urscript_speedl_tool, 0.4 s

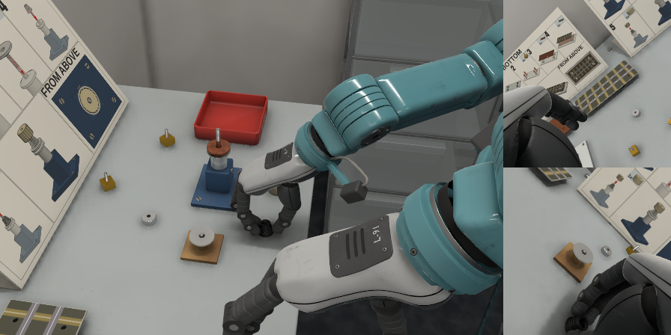R 26 596 552, 0 100 0, -99 0 15, 15, tips 15 30 124, 24 60 125, 7 61 125. L 56 386 239, 0 100 0, 100 0 -7, 96, tips 15 12 123, 21 -106 124, 4 -106 125. Base. Camera 614, 1 66 75, 100 -1 0

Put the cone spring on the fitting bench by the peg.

speedl(in_tool([-0.001, 0.003, 0.000, 0.00, 0.00, 0.00]), a=5) # right
rq_move(209) # right
set_thumb([-0.002, -0.011, 0.003]) # right
set_index([0.001, 0.008, 0.000]) # right
set_middle([0.000, 0.008, 0.003]) # right
speedl(in_tool([0.000, 0.000, 0.000, 0.00, 0.00, 0.00]), a=5) # left
rq_move(0) # left
set_thumb([0.000, 0.000, 0.000]) # left
set_index([0.000, 0.000, 0.000]) # left
set_middle([0.000, 0.000, 0.000]) # left
set_base([0.000, 0.000, 0.000])
